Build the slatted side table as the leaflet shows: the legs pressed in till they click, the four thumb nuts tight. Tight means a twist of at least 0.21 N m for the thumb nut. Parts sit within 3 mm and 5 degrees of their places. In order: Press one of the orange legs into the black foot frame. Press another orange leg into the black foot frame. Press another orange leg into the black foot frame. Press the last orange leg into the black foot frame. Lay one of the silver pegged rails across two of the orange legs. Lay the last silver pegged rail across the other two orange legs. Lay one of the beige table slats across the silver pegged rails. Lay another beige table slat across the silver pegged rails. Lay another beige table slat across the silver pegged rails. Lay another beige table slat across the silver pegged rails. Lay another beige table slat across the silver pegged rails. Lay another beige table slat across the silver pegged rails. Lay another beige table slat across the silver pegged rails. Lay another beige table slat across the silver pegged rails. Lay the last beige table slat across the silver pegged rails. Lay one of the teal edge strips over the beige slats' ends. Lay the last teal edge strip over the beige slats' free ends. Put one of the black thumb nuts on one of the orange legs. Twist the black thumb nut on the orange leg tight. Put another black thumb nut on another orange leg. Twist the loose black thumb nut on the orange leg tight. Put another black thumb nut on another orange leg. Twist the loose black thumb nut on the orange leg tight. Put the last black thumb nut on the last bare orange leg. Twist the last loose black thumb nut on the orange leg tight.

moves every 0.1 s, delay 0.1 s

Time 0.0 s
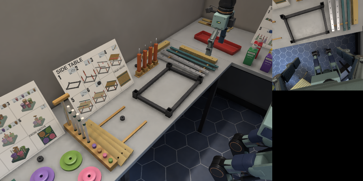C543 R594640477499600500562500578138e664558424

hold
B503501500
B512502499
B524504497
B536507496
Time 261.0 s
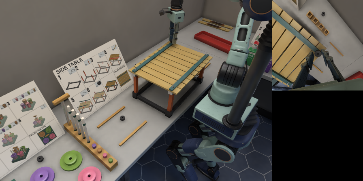C543 R555665548500600499460501592034e631589503

R500500500500447501500e512522521
R500500500500447500500
R499500500500448500500
R499500499500447500500e506522519
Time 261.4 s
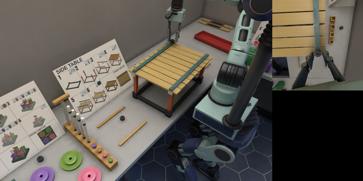C543 R555665548500600500406500535034e636598512

R500500500500450500500
R500501501500458500500
R500500500500471500500
R500500499500484500500
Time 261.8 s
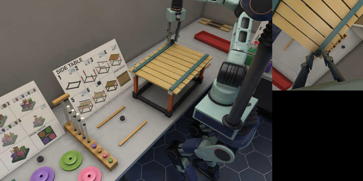C543 R555665548500600499407499465034e638608520

hold
hold
R500500500500500500466
hold
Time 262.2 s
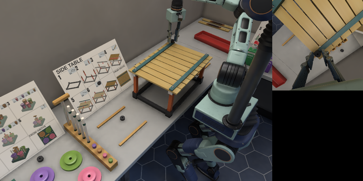C543 R555665548500600500408500460034e638608521

hold
hold
hold
hold
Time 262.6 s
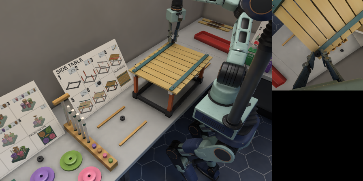C543 R555665548500600500408500460025e638608520

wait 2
R500500500500511499500e499498499
R500500500500525499500
R500501500500538500500
R500501500500548500500
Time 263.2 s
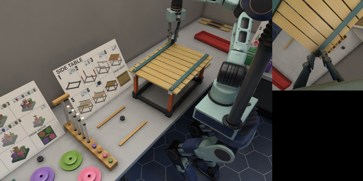C543 R555665548500600499403500477025e638607520

R500501500500554500500e494478482
R501501500500554499500
R501501500500553499500
R501501500500554499500e490480480
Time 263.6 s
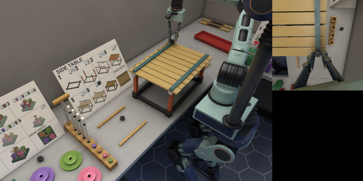C543 R555665548500600499414500551025e635597512

R501502500500554499500
R501502499500553499500
R501502499500554499500e485483480
R501502499500553499500
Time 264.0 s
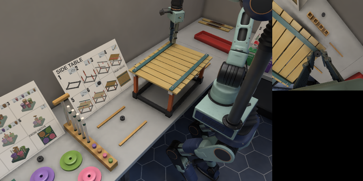C543 R555665548500600500478500598025e630588502

R501502499500555499500
R501502499500553499500e484488484
R501502499499554499500
R501503499499554499500
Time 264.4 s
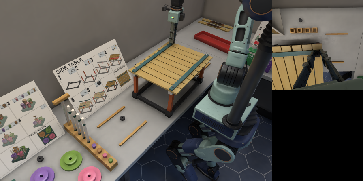C543 R555665548500600500564500577025e622581492

R501503499500553499500e486493487
R501503499500555499500
R501503499500555499500
R501503499500554499500e490496492
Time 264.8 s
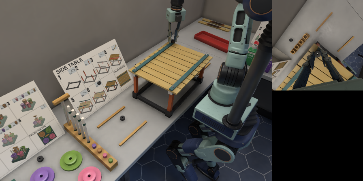C543 R555665548499600500600501506025e616578487

R501503499500553499500
R501503499499554499500
R501503499499554499500
R501503499500554499500e493498497
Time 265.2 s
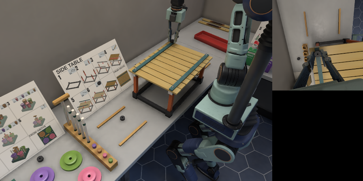C543 R555665548499600500580501439025e613577484

R501503499500554498500
R501503499499553498500
R501503499499554499500
R501503499500551499500
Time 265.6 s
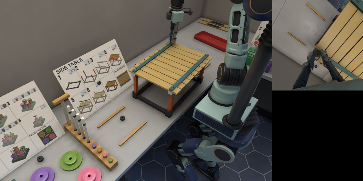C543 R555665548499600500501500400025e609576481

R501503499500543499500
R501503499499530499515e499501502
R501503499499516499509
hold
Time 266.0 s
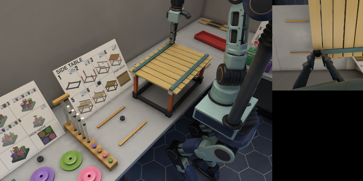C543 R555665548499600500449500414027e608576480

hold
R499500499500498500500
R499500500500489500500
R500500500500477500500
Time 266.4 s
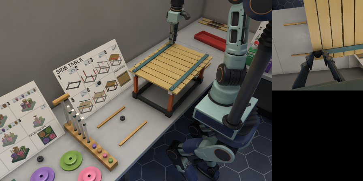C543 R555665548500600499446499416034e608576481

R500500500500463500500
R500500500500452500500
R500500500500447500500e507502506
R500501500499448501500
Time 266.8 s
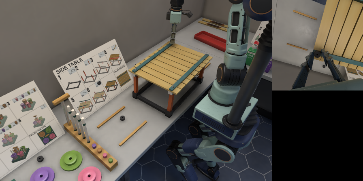C543 R555665548500600500495500400034e609576481

R501501500499447501500
R500500500500448500500
R499499500500447500500e508503507
R500500501499447501500
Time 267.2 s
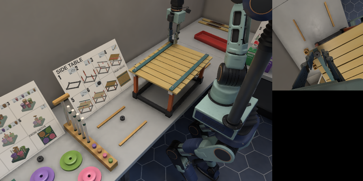C543 R555665548500600500568500427034e612577483

R501500501499448501500
R500500500500448500500e510503508
R499500499500447500500
R500500500500448500500
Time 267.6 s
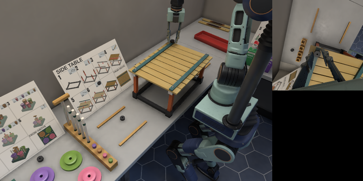C543 R555665548500600500600500498034e616578487

R500500500500446500500e514507513
R500500500499447500500
R501500501499448501500
R500500500500447501500e515511516
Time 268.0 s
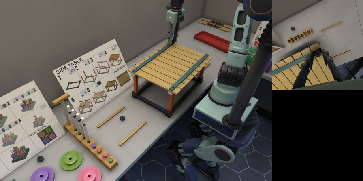C543 R555665548500600499564500576034e623582494

R500500500500446500500
R500500500500448500500
R499500500500448500500e515517521
R500500500500448500500
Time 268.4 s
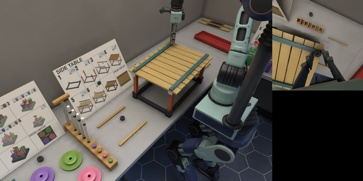C543 R555665548500600500499500600034e628586499

R500500501499447500500
R500500500499447500500
R499500500500447500500e511522521
R500500500500447500500
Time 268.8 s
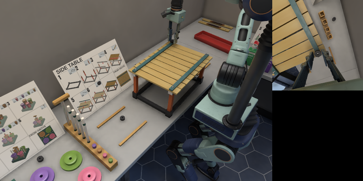C543 R555665548500600499428501569034e634594509

R500500500500447500500
R500500500500449500500
R500501500500458500500e504519516
R500501500500470500500
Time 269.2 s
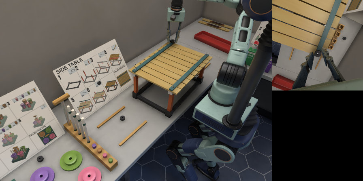C543 R555665548500600500400500497034e637604517

R500500500500483500500
hold
hold
R499500500500501500466
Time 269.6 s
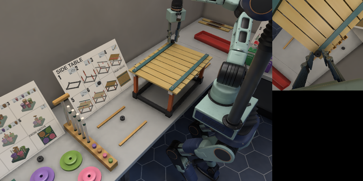C543 R555665548500600500405500469034e638607520

hold
R500500500
hold
hold
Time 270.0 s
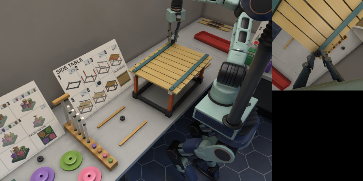C543 R555665548500600500405500470026e638607520

hold
R500500500500511500500
R500500500500524500500
R500500500500537500500
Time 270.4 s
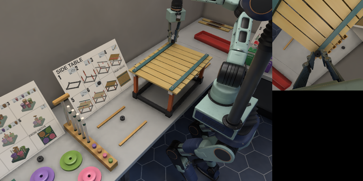C543 R555665548500600500403500476025e638607519

R500501500500547500500e495482485
R501501500500551500500
R501501500500551500500
R500501500500553499500e490479481
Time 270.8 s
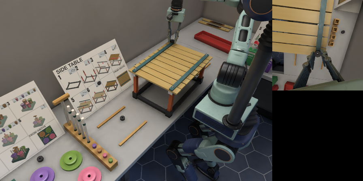C543 R555665548500600500408500539025e636599513

R500501500500554499500
R501501499500553499500
R501502499500552499500e487483480
R501502499500553499500
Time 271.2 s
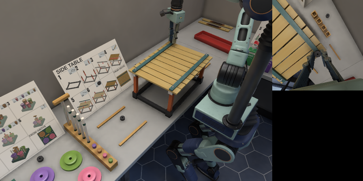C543 R555665548500600500464500593025e631590504

R501502499499551499500
R501502499499553499500e485487483
R501502499500552499500
R501502499500551499500
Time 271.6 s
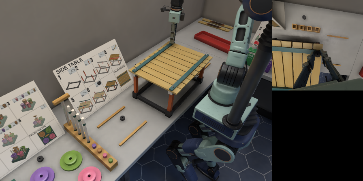C543 R555665548500600500542500591025e625583495

R501502499500552499500e486493488
R501503499499553499500
R501503499499551499500
R501503499500551499500e489495491
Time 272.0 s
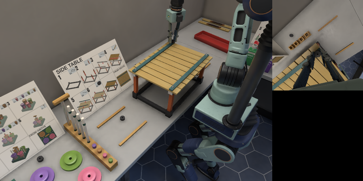C543 R555665548499600500594501534025e618579489

R501503499500552499500
R501503499500553499500
R501503499500552499500
R501503499500552499500e493499497
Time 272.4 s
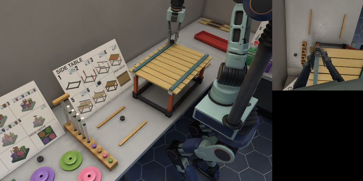C543 R555665548499600500586501448025e613577484

R501503499499552498500
R501503499499552498500
R501503499500553498500
R501503499500552499500
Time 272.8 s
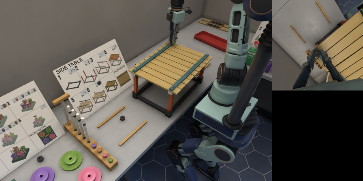C543 R555665548499600500523500403025e610576482

R501503499499550499500e497500499
R501503499499542499500
R501503499499529499514
R501503499499515499509
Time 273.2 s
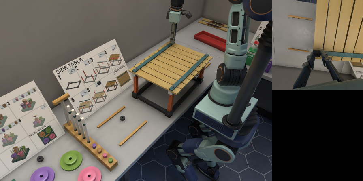C543 R555665548499600500462500408025e608576481

R500502499500505499500
hold
R499500500500498500500
R500500500500489500500
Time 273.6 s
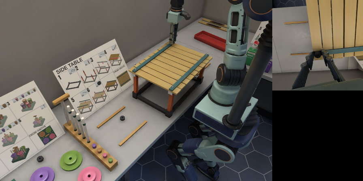C543 R555666548500600500450500414034e608576481

R500500500500477500500
R500500500500463500500
R500500500499452501500e507502506
R500500500499448501500
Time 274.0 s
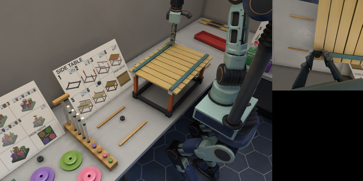C543 R555666548500600500480500402034e608576481

R500500500500446500500
R499500500500446500500
R500500500499447500500e508502507
R501500501499448501500
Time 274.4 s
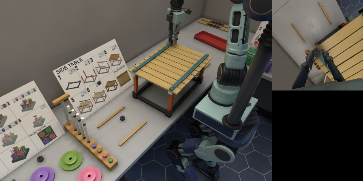C543 R555666548500600500557500418034e611577483

R500500500500447501500
R499500499500448500500e510504508
R500500500500447500500
R501500501499448501500
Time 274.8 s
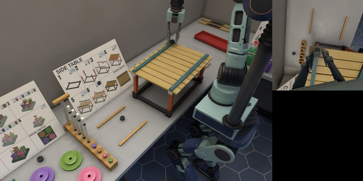C543 R555666548500600500599500483034e615578486

R500500500499447500500e512506512
R500500500500446500500
R500500501500448500500
R500500500500448500500e515510516
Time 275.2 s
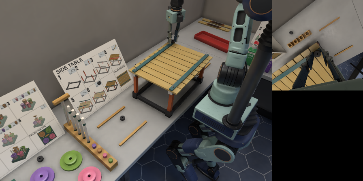C543 R555666548500600500581500559034e620580491

R499500500499447500500
R500500500499448500500
R500500500500448501500e516514519
R500500500500447501500
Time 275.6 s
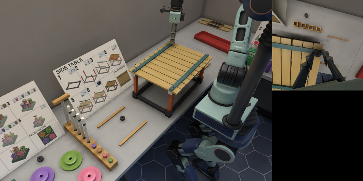C543 R555666548500600499515500599034e626585498

R500500500500446500500
R499500500500447500500e513520522
R500500500500447500500
R501500501500448500500
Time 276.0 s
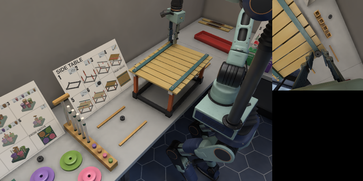C543 R555666548500600500439500579034e633592507

R500500500500448500500e508522520
R499500500500447500500
R500500500500449500500
R500500500500458500500
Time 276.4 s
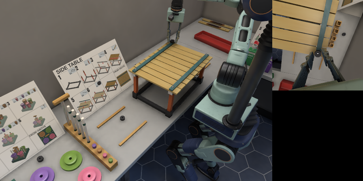C543 R555666548500600500401500512034e637602515

R500501500500469500500e501515512
R500500500500484500500
R500500500
hold
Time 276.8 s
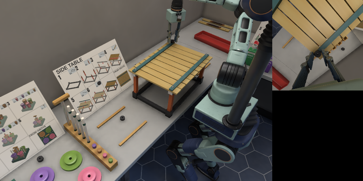C543 R555666548500600500406500465034e638608520

R500500500500501499466
R500500500
R500500500500500500500
R500500500
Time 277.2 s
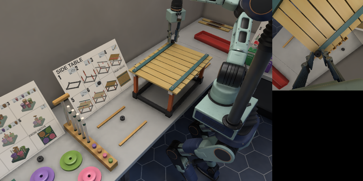C543 R555666548500600500406500465028e638608520

hold
hold
hold
hold
R500500500500511500500
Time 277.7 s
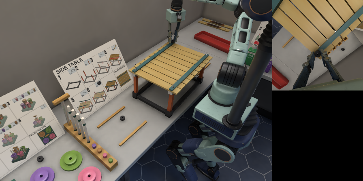C543 R555666548500600500406500465025e638608520

R500500500500524500500
R500501500500537500500
R500501500500547500500e496482485
R500501500500551500500
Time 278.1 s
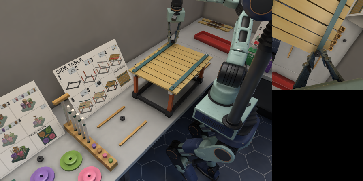C543 R555666548500600500400500507025e637603516

R501501500500552500500
R501501499500553500500e492479481
R501501500500552500500
R501502500500552499500
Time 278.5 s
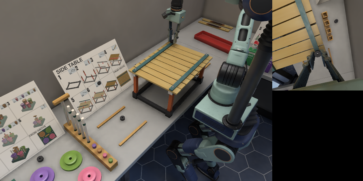C543 R555666548500600500434500575025e634594508

R501502499500553499500e486483480
R501502499500552499500
R501502499500553499500
R501502499500552499500e485487483
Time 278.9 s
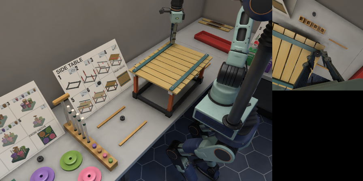C543 R555665548500600500508500600025e628586500

R501502499500552499500
R501503499500552499500
R501503499500553499500e485491487
R501503499499551499500
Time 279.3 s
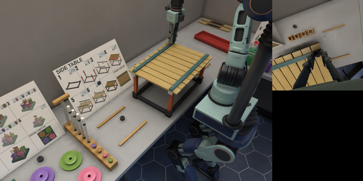C543 R555665548499600500577500564025e621581492

R501503499499552499500
R501503499500552499500
R501503499500552499500e490497493
R501503499500553499500
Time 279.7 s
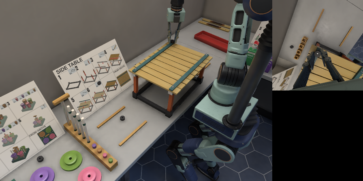C543 R555665548499600500598501481025e615578486

R501503499500553499500
R501503499499552498500
R501503499499552499500e494499498
R501503499500551499500
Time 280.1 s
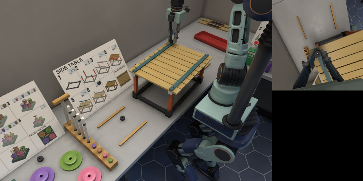C543 R555665548499600500563500422025e612577483

R501503499500552498500
R501503499499553498500
R501503499499551499500
R501503499500541499500e498500500
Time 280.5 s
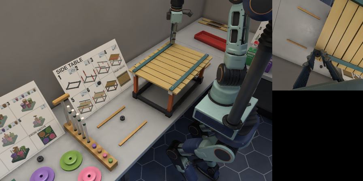C543 R555665548499600500489500401025e609576481

R501503499499529499514
R501503499499516499509
hold
hold
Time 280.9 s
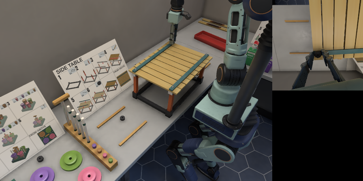C543 R555666548500600499453500412034e608576481

R500500500500498500500
R500500500500489500500
R500500500500477500500
R500500500500462500500
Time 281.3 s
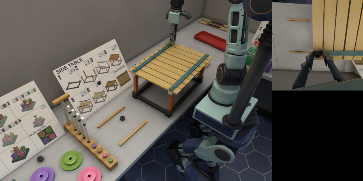C543 R555666548500600500470500405034e608576481

R500500500500452501500
R500501500499447501500e507502505
R500501500499448500500
R500500500500447500500
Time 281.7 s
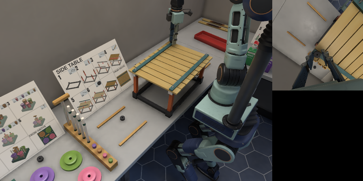C543 R555666548500600499534499406034e610576482

R499499500500446501500e508502506
R500500500500447501500
R501500501499446500500
R499500499499447500500e509504510
